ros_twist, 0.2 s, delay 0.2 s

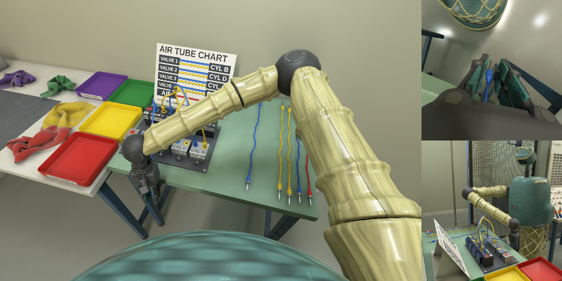R 440 224 780, -17 0 -99, 3 100 0, 23. Camera 128 1 1453, 65 1 -76, 2 -100 0

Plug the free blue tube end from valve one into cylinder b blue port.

twist: {linear: {x: 0.000, y: 0.000, z: 0.000}, angular: {x: 0.00, y: 0.00, z: 0.00}}
gripper: {position: 0.000}
